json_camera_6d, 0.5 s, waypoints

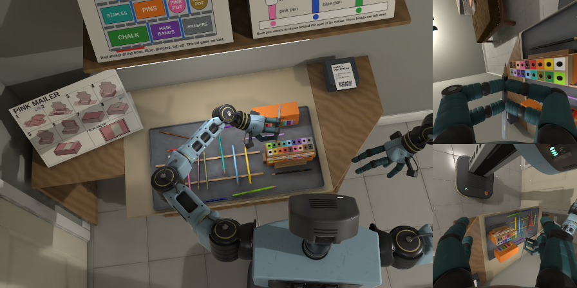R 470 70 1394, -48 50 72, -86 -13 -49, 112, tips 19 -66 131, 19 66 131, -19 66 131, -19 -66 131. L 223 -36 1642, 89 28 35, -43 27 86, 0, tips 19 7 108, 19 -7 108, -19 -7 108, -19 7 108. Base. Camera 1729, -10 -38 -92
{"right": {"position": [0.470, 0.070, 1.394], "rotation": [0.151, 0.856, -0.494, -0.864, -0.128, -0.488], "gripper": 0.112, "thumb": [0.019, -0.066, 0.131], "index": [0.019, 0.066, 0.131], "middle": [-0.019, 0.066, 0.131], "ring": [-0.019, -0.066, 0.131]}, "left": {"position": [0.223, -0.036, 1.642], "rotation": [-0.142, 0.921, -0.362, -0.426, 0.273, 0.862], "gripper": 0.000, "thumb": [0.019, 0.007, 0.108], "index": [0.019, -0.007, 0.108], "middle": [-0.019, -0.007, 0.108], "ring": [-0.019, 0.007, 0.108]}, "base": [0.000, 0.000, 0.000]}

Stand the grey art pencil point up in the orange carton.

{"right": {"position": [0.470, 0.070, 1.394], "rotation": [0.152, 0.857, -0.493, -0.863, -0.128, -0.488], "gripper": 0.112, "thumb": [0.019, -0.066, 0.131], "index": [0.019, 0.066, 0.131], "middle": [-0.019, 0.066, 0.131], "ring": [-0.019, -0.066, 0.131]}, "left": {"position": [0.286, -0.057, 1.611], "rotation": [0.039, 0.442, -0.896, -0.197, 0.883, 0.427], "gripper": 0.000, "thumb": [0.019, 0.002, 0.104], "index": [0.019, 0.001, 0.102], "middle": [-0.019, 0.001, 0.102], "ring": [-0.019, -0.001, 0.102]}, "base": [0.000, 0.000, 0.000]}
